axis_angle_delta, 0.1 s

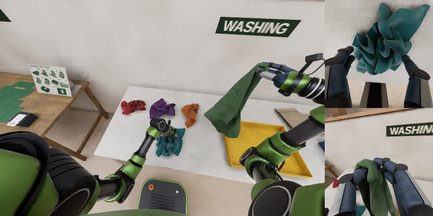R 556 -330 640, 94 28 -17, 29 -96 0, 0, tips 0 -15 143, 12 -3 144, -12 -4 145. L 451 10 98, 10 1 -99, 0 -100 -1, 111, tips 0 63 148, 12 -64 149, -12 -64 149. Base. Head 8 52. Camera 108 8 889, 61 9 -79, 14 -99 0

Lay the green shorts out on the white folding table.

right position: -0.2 -0.5 0.1; rotation: -0.80 -0.59 -0.12 0.1; thumb: 0.0 2.5 -1.4; index: 0.0 -1.8 -1.1; middle: 0.0 -2.0 -1.3
left position: 0.0 -0.6 -0.5; rotation: -0.22 0.97 -0.10 1.1; gripper: 12.2; thumb: 0.0 0.7 -0.2; index: 0.0 -0.5 -0.2; middle: 0.0 -0.5 -0.2
base: 0.0 0.0 0.0
